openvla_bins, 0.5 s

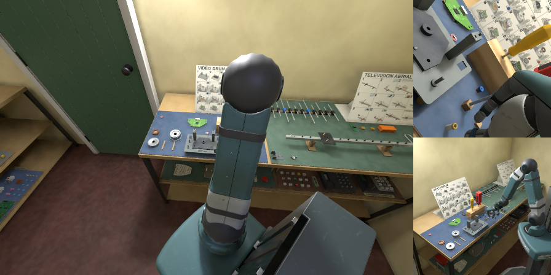R 135 54 851, 21 63 75, -4 -76 65, 6, tips 15 32 125, 15 61 126, 6 43 74. Base. Head -43 49. Camera 735, 0 -66 -75

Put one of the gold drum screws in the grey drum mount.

127 132 132 128 128 128 16 128 128 128 128 128 128 128 128 128 128 128 128 128 128
